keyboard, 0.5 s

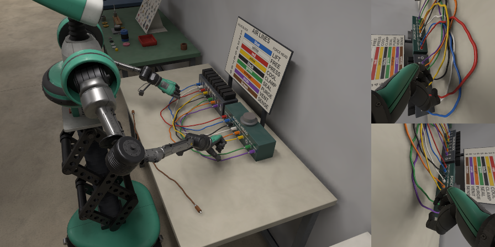R 153 920 966, 62 78 -8, 12 1 99, 11, tips 17 29 107, 18 66 107, 6 44 74, -10 41 66, -21 39 59. L -59 921 1448, 44 76 48, -75 2 66, 10, tips 18 -29 107, 18 -65 108, 6 -43 74, -10 -40 66, -21 -39 60. Base. Camera 982, 0 61 79, 100 0 0

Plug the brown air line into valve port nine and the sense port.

R> a46 f8 s97 k1 e19 l2 L> a90 f7 s30 i2 q20 l1
